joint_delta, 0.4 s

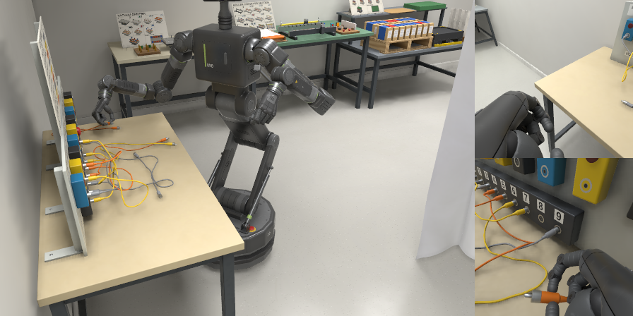R joints 4 29 29 97 60 -81 2, 422 -408 70, 5 53 -85, 99 -14 -3, 2, tips 17 34 107, 25 57 108, 6 45 63, -10 42 56, -22 42 51. L joints -15 51 36 137 58 -78 62, 365 354 235, 29 -48 -83, -86 -50 -1, 11, tips 17 -28 107, 17 -66 108, 7 -43 74, -10 -41 66, -21 -40 59. Torso joints 328. Base. Camera 1622 1095 880, -74 -47 -48, -53 85 -2

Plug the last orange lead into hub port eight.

R507401462632220524792498t503517490i497486490m500500501r500502500l501499501 L499499500500499501499501t501501500i500500500m500500500r500500501l500500499 B500500500
